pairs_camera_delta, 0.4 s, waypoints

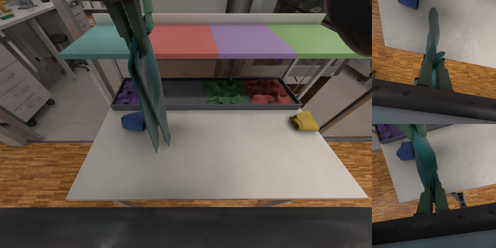R -80 -132 218, 0 37 93, 100 0 0, 7. L -87 -212 279, 0 72 69, 100 0 -1, 9. Base. Head 0 52. Camera 1334, 0 -62 -78

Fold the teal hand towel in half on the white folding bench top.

R: position x=+38 y=+19 z=+20 rotation rx=-0.4 ry=+0.0 rz=+0.0 grip=-2 | L: position x=+39 y=+15 z=+22 rotation rx=+1.0 ry=-0.3 rz=-0.4 grip=-4 | base forward=+0 left=+0 turn_left=+0.0 | head pan=+0.0 tilt=-0.1
